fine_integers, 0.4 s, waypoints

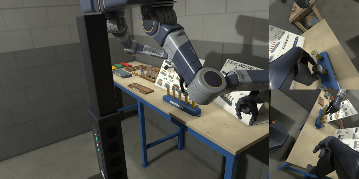R 376 -406 143, 0 0 -100, 14 99 0, 23, tips 16 20 124, 15 73 125, 7 43 74, -10 41 66, -21 39 60. L 432 18 120, 0 1 -100, -18 98 1, 9, tips 15 -30 124, 15 -63 125, 6 -44 63, -10 -41 57, -21 -41 51. Base. Camera -359 -833 595, 42 83 -35, 87 -48 -8
37605,-40569,14317,2179,31328,-77,2329,1551,1993,12407,1513,7298,12530,659,4346,7381,-1005,4061,6595,-2142,3892,5966,43249,1807,12034,-2806,31267,161,920,1526,-2960,12404,1514,-6328,12542,649,-4430,6303,-951,-4131,5707,-2144,-4071,5150,0,0,0

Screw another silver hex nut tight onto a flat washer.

37602,-40568,14320,2179,31330,-97,2312,1561,1992,12408,1535,7293,12534,656,4347,7392,-1009,4067,6593,-2134,3890,5968,43224,1683,11968,7966,30442,52,0,1617,-4010,12136,1727,-5282,12246,649,-4534,6228,-1052,-4222,5612,-2144,-4171,5054,-3,-2,-2
